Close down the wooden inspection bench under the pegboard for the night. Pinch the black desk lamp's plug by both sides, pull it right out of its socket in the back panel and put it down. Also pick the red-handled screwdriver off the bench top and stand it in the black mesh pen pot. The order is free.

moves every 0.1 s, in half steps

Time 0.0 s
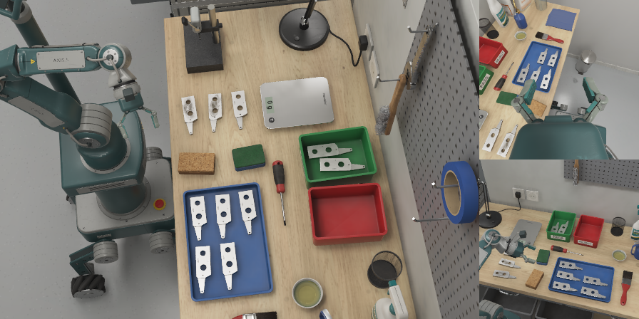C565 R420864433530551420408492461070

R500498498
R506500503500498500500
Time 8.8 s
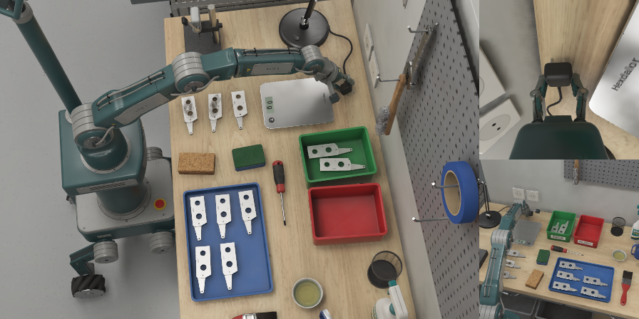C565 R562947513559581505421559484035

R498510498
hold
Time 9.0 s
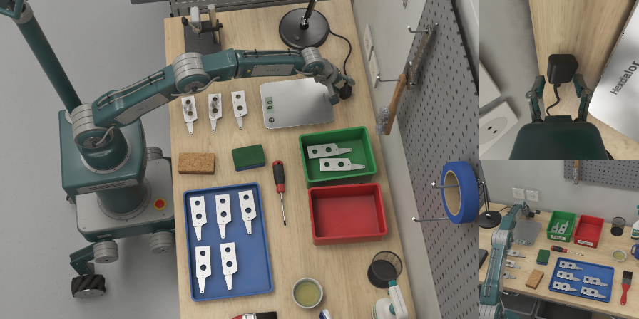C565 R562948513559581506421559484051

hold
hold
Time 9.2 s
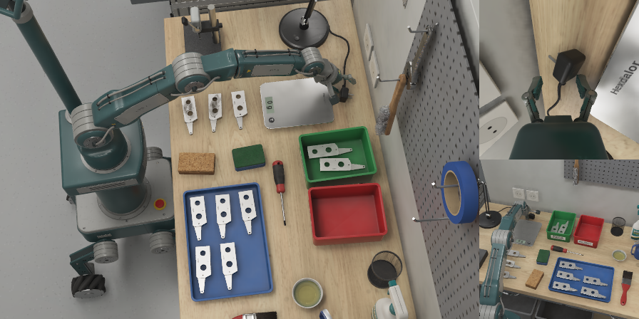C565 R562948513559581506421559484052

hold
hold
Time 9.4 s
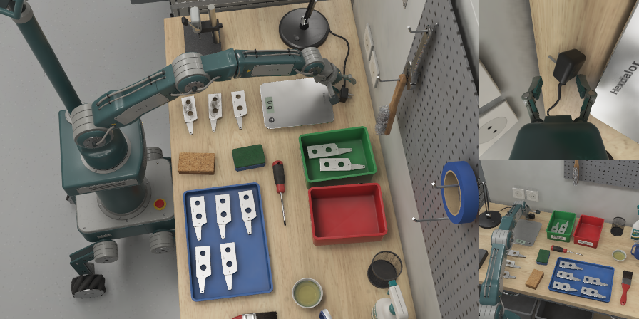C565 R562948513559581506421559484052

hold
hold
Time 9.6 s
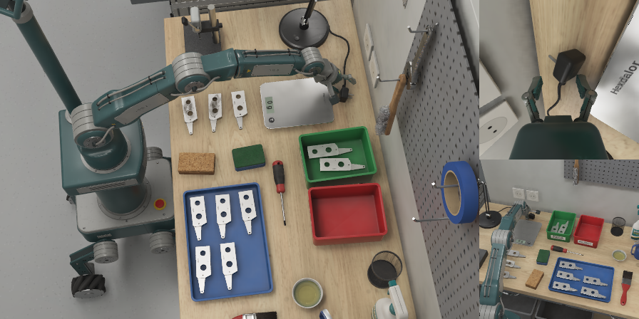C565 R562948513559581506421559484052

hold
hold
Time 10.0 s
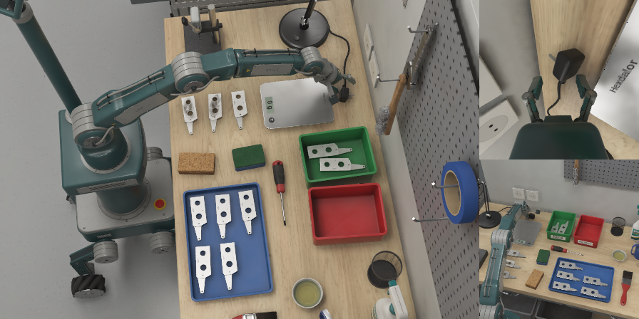C565 R561947513559581506421559483049

R474460480498502500500
R463450469496502502500
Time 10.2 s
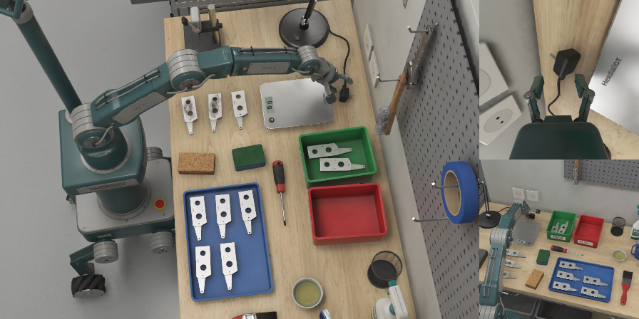C565 R558942511559581505421559483048

R448444450493504507500
R434450429487508513500
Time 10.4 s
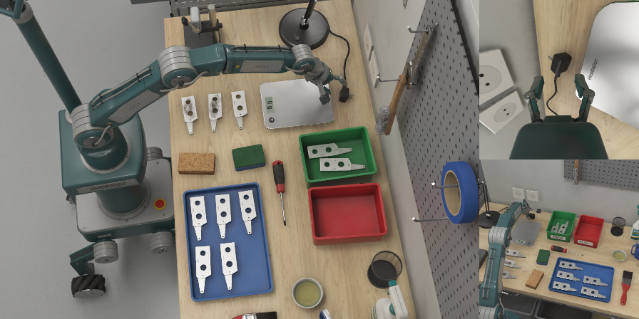C565 R552937505556583501419555483048

R427456418483512515500
R426466412481514518500
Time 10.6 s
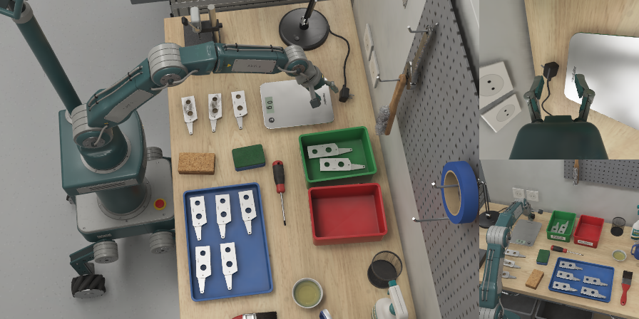C565 R543933496551586493415549483048

R426474408481514518500
R426480406479512518500
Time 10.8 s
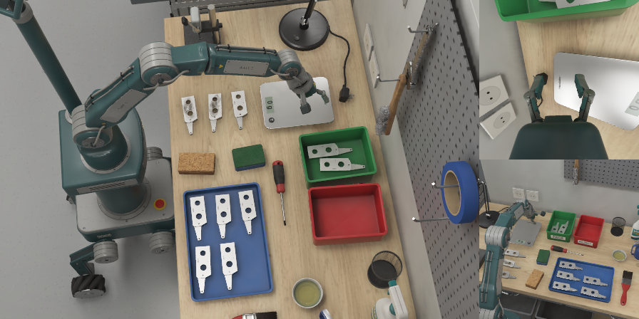C565 R535931486545588485411543484048

R426486404480512520500
R427492402480514520500
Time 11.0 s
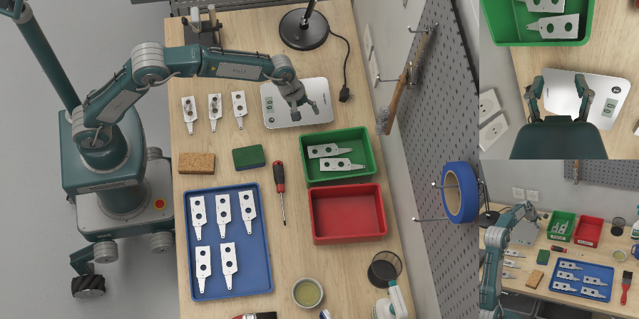C565 R527930476538590477407535486048

R427498402479514518500
R429504402479514518500
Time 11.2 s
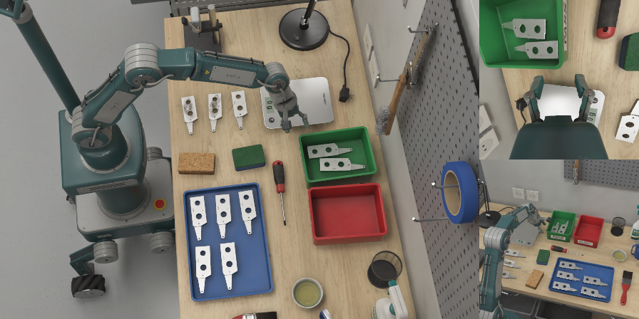C565 R519930466531590468405528488048

R433512401479514518500
R440520405481512518500
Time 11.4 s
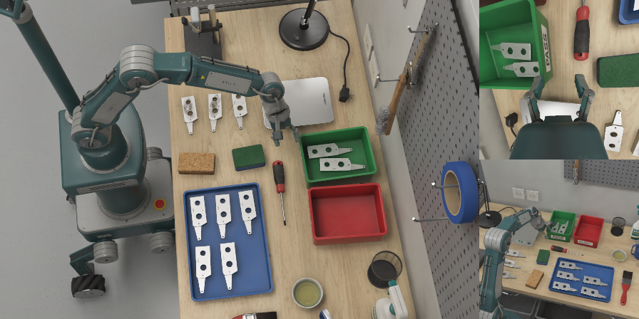C565 R512932456523589461403521491048

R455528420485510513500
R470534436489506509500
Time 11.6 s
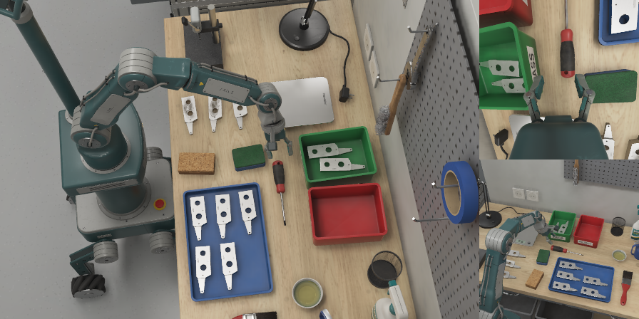C565 R508935448518588456402516493048

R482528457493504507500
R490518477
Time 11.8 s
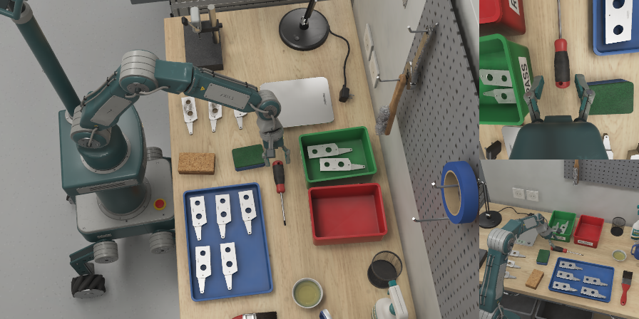C565 R506938444516587454401514494048

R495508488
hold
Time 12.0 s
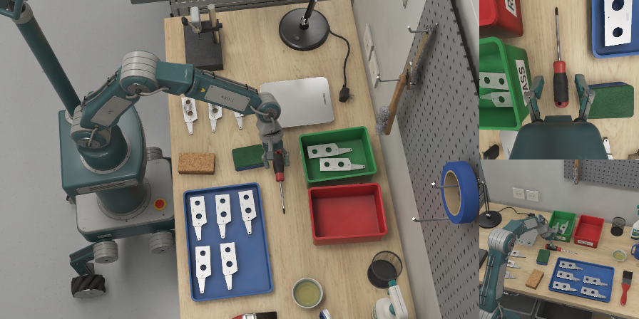C565 R506939443515587454401514494048

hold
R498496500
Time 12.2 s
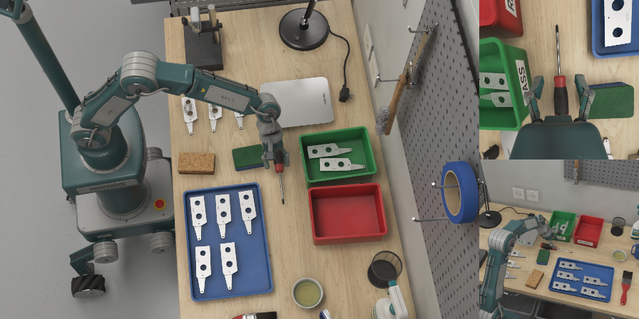C565 R506939443515587454401514494048

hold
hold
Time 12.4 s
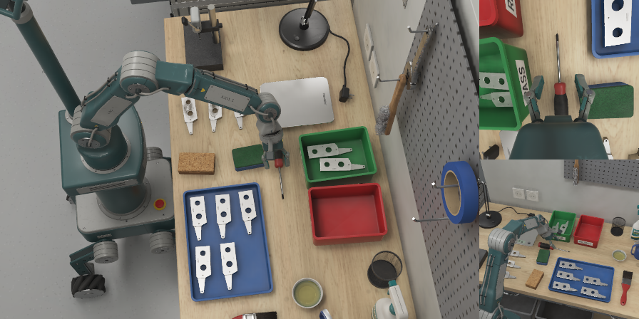C565 R506939443515587454401514494048

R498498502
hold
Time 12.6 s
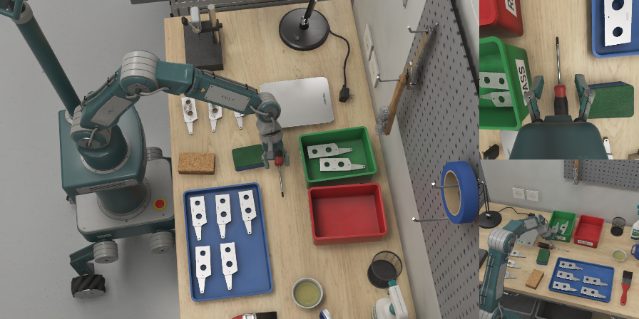C565 R506939443515587454401514494048

hold
hold
R499496510500500500497
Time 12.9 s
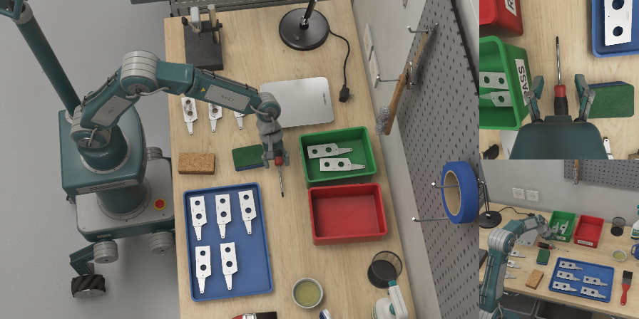C565 R506939443515587454401514494048

R498498524
R498502544
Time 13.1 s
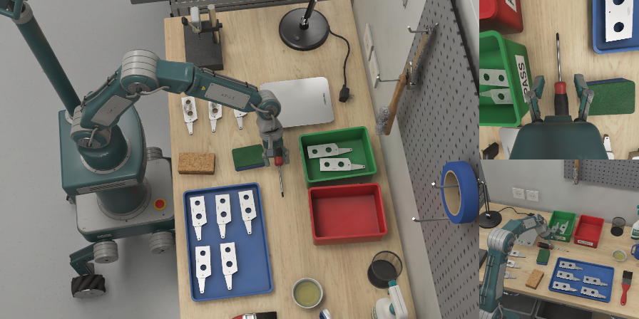C565 R506939446515587454401514494045

R497504562
R498510570
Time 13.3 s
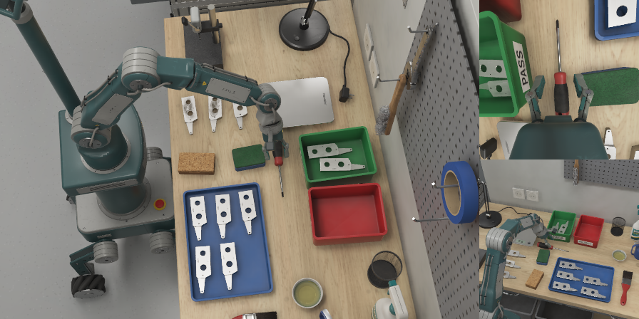C565 R506940453515587454401514494045

R497514564500498500500
R498512548
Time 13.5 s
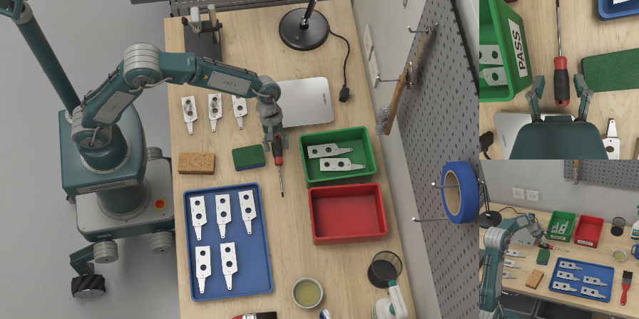C565 R506942460516587454401514493045

R496508528
R497504512
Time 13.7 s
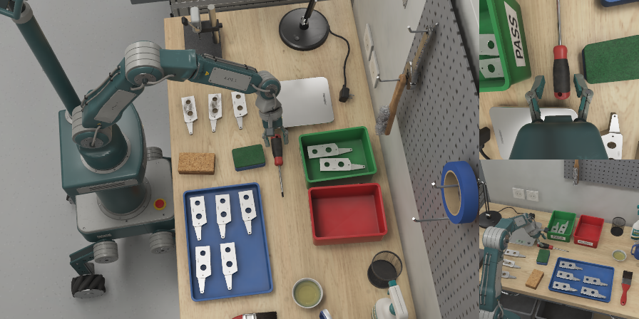C565 R506943464516587453401514493045

hold
hold
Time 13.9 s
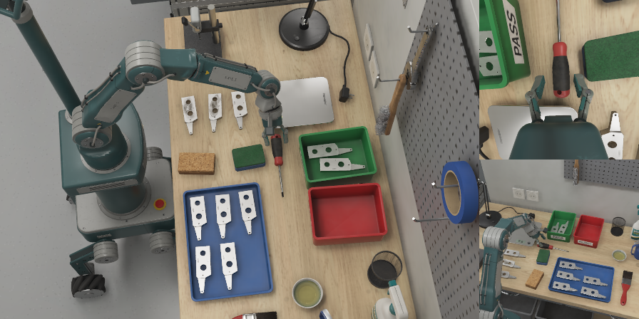C565 R506944464516587454401514493045

hold
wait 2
R500496496
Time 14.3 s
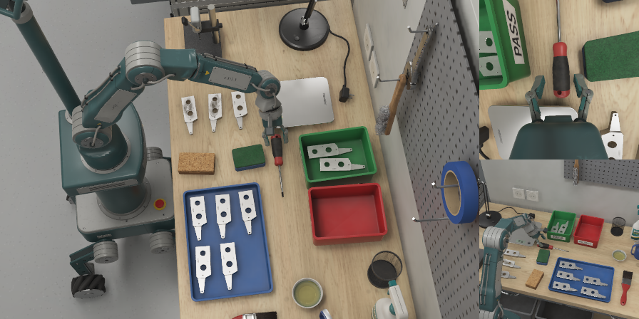C565 R506944464516587454401514493045

hold
hold
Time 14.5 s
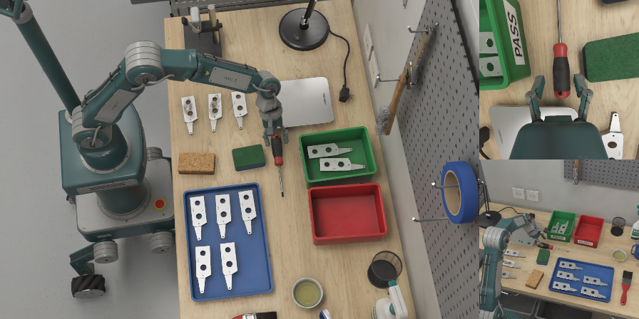C565 R506943464516587454401514493045

hold
R500506496
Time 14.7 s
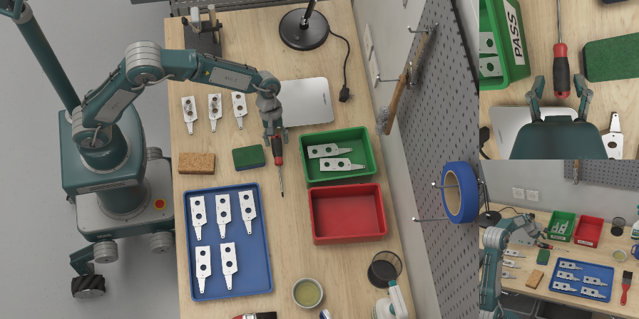C565 R506944464516587454401514493045

R501518490
R501526488
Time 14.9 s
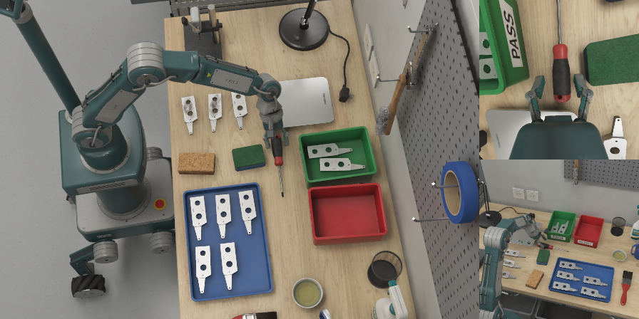C565 R507946463515587454401514493045

R501528490
R503526492502500500500
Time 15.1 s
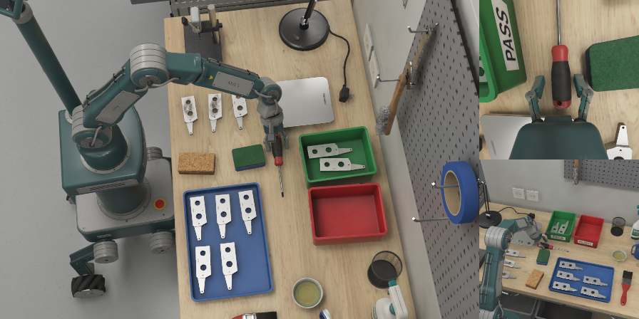C565 R507950462515587454401514493045

R501520494
R500510496
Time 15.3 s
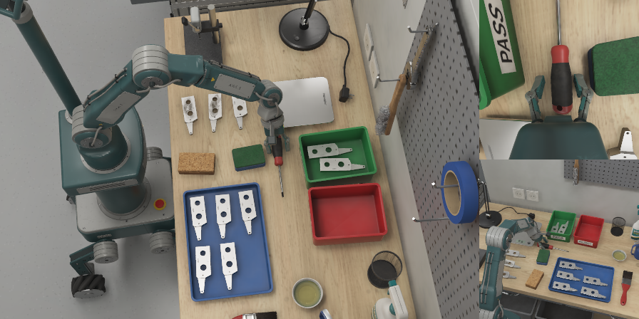C565 R507952461515588454401514493045

hold
hold
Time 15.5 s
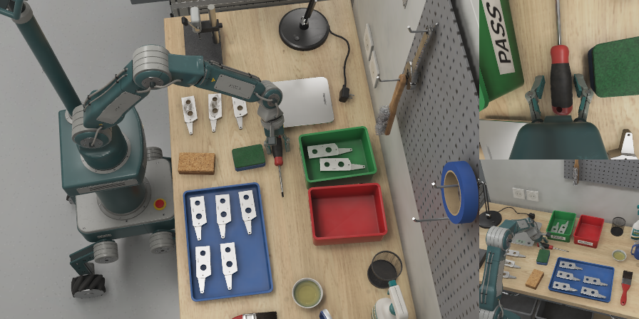C565 R507952461515588454401514493045

R498496498500500500460
R498496498500500500460
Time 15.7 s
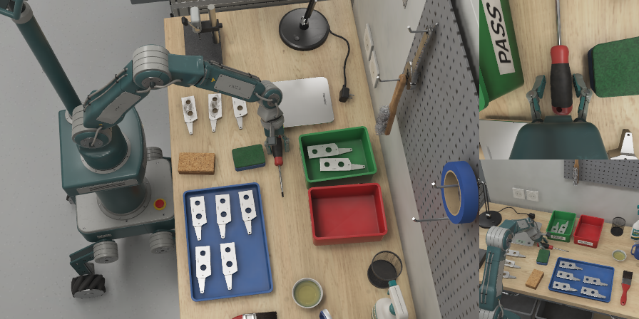C565 R507952461515588454401514493037

R500498498500500500460
R500498498500500500466
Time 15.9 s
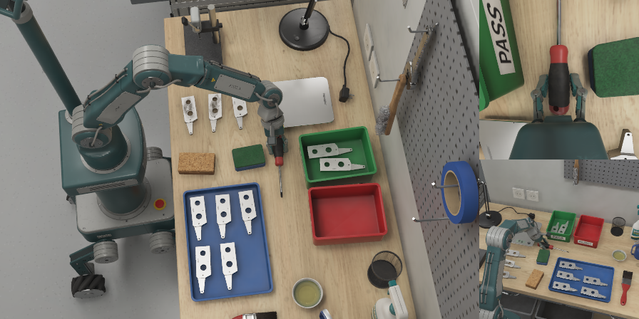C565 R507952461515588454401514493033

hold
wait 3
R496486502
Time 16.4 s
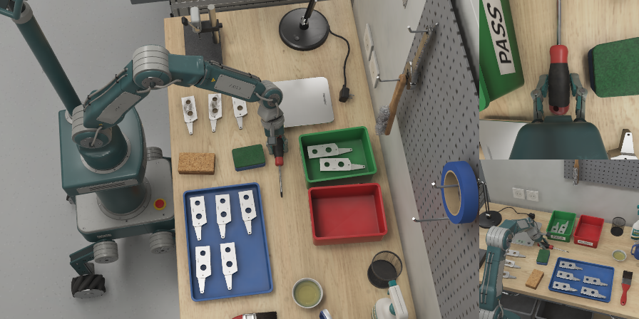C565 R507952461515588454401514493033

R494472504
R491448509
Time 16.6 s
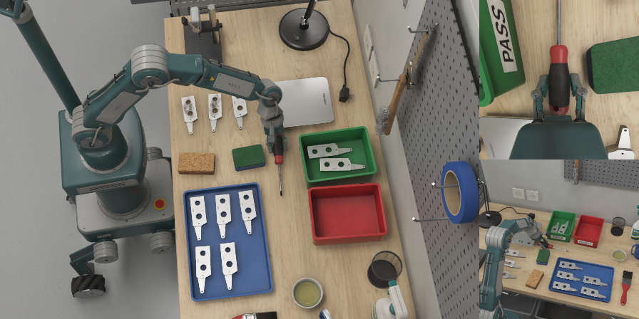C565 R507950462515588454401514493033

R489428511502502498500
R493416513509508491500
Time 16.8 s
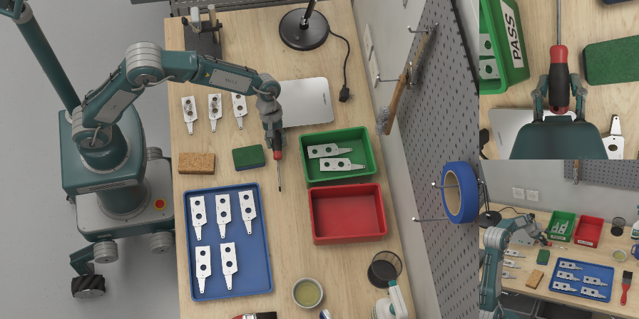C565 R506942463516588455401514494033

R501414512517518485500
R519414508526526476500
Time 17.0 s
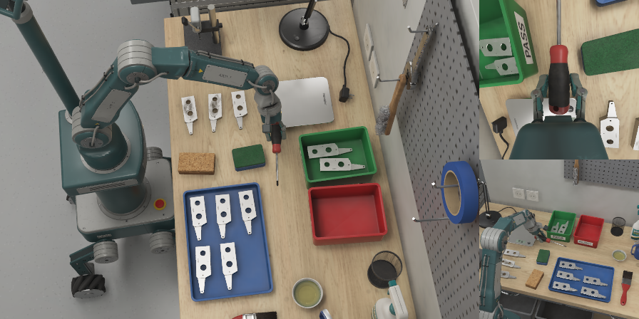C565 R506933464518589459402520501033

R537414505532532469500
R548416502533534467500
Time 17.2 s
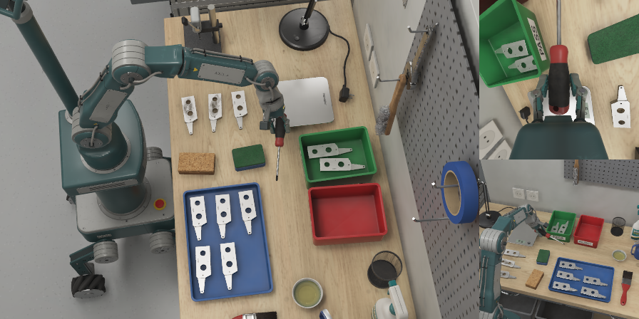C565 R510924465524591467406531516033

R554420499535534467500
R558422497535534467500
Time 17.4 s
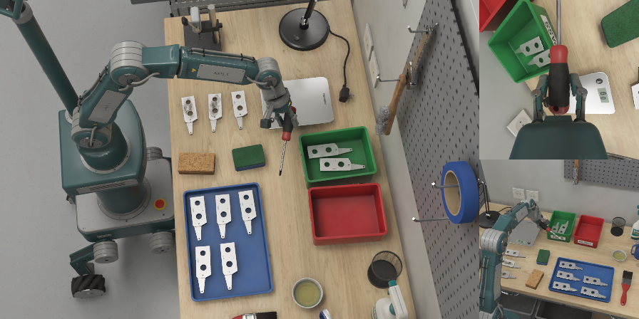C565 R516915465532592475414539532033

R562424497535534467500
R564426497535532467500
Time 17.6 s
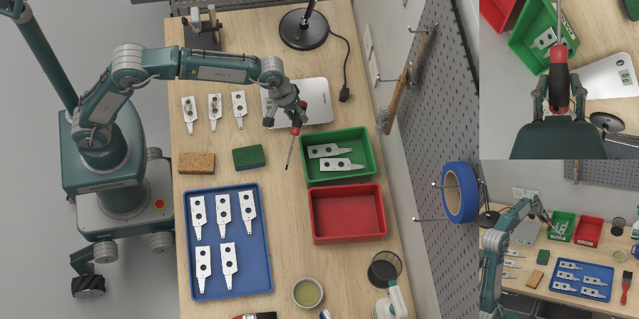C565 R523907465541590483424544549033

R562430497533532469500
R556436495530530471500
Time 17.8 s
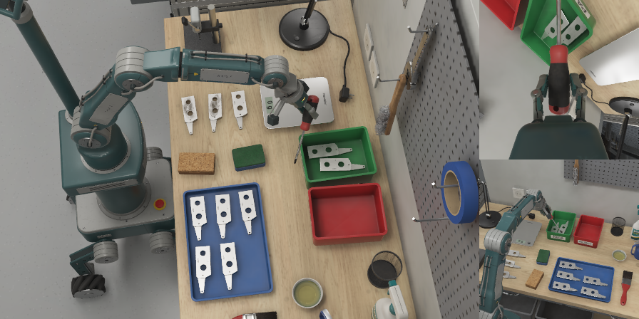C565 R530899464549586489436545563033

R546448496524524476500
R530464497517516483500
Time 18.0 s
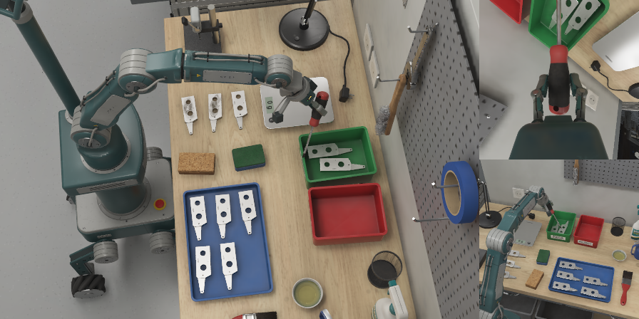C565 R536894464556582492447543573033

R518478496509510489500
R508488497
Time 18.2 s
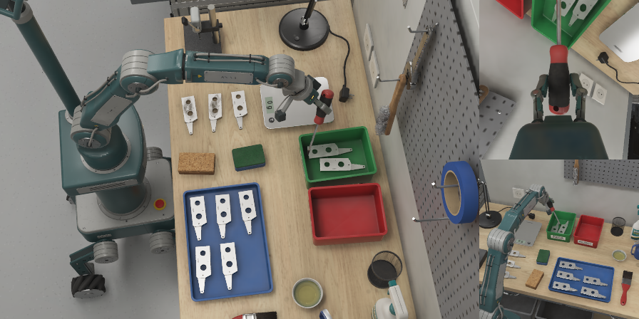C565 R538892464559580493452543577033

R500492498502502498500
hold
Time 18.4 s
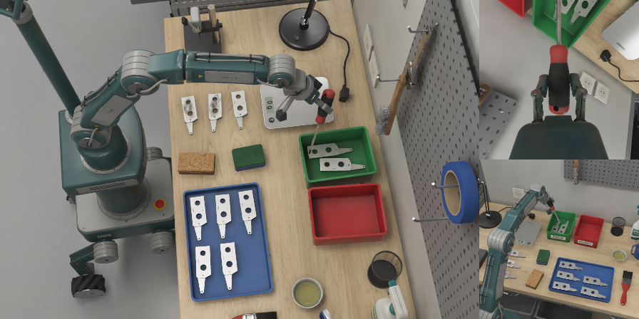C565 R539891464560580493453543577033

hold
B500499500
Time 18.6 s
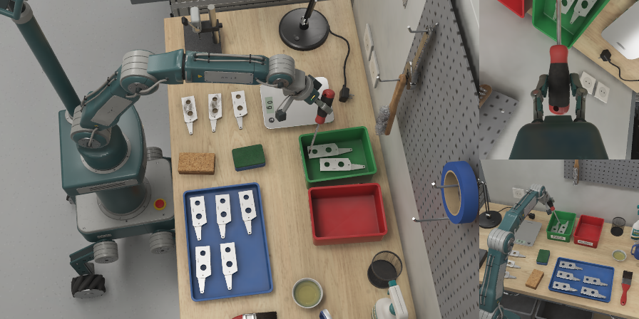C565 R538891464560580493453542577033

B498491498
B496476496
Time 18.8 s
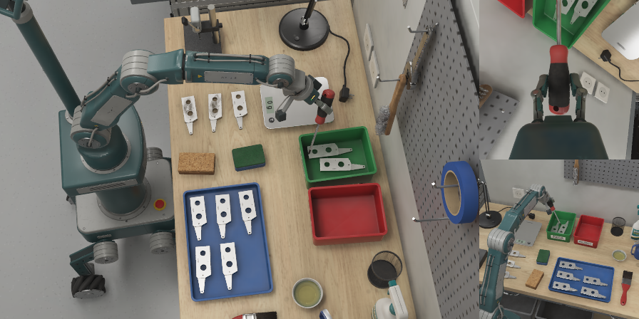C565 R538891463560580492453543577033

B494461494
B492452493
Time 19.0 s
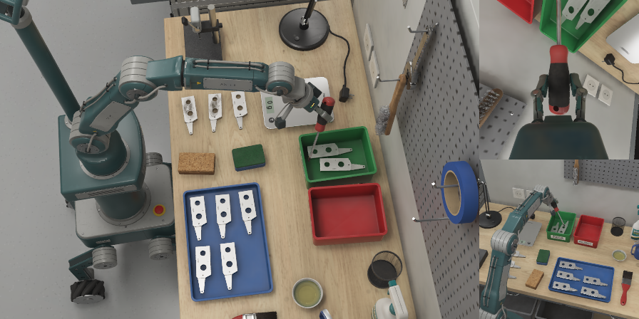C565 R538891454560580491454543578033

B492453493
B494463494
